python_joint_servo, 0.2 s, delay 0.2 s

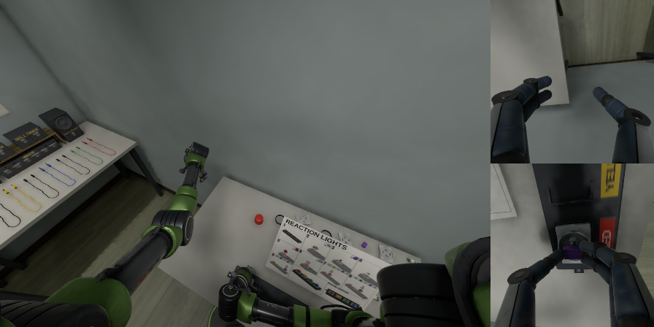R joints -73 -15 96 -45 -94 -74, 246 -8 61, 10 -6 -99, -85 51 -12, 22, tips 0 -20 145, 12 19 146, -12 19 146. L joints -5 37 55 -34 -69 -120, 727 220 207, 0 0 -100, 66 75 0, 62, tips 0 40 145, 12 -39 146, -12 -39 146. Torso joints 812. Base. Camera 112 -4 995, 66 -4 -75, -6 -100 0
right.servo_j([-1.273, -0.257, 1.684, -0.790, -1.646, -1.294])
right.gripper.move(0.022)
right.move_thumb(0.000, -0.020, 0.145)
right.move_index(0.012, 0.019, 0.146)
right.move_middle(-0.012, 0.019, 0.146)
left.servo_j([-0.091, 0.648, 0.958, -0.592, -1.209, -2.097])
left.gripper.move(0.062)
left.move_thumb(0.000, 0.040, 0.145)
left.move_index(0.012, -0.039, 0.146)
left.move_middle(-0.012, -0.039, 0.146)
torso.move(0.812)
base.move(0.000, 0.000, 0.000)

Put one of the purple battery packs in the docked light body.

right.servo_j([-1.276, -0.252, 1.644, -0.788, -1.624, -1.267])
right.gripper.move(0.008)
right.move_thumb(0.000, -0.008, 0.140)
right.move_index(0.012, 0.010, 0.143)
right.move_middle(-0.012, 0.009, 0.143)
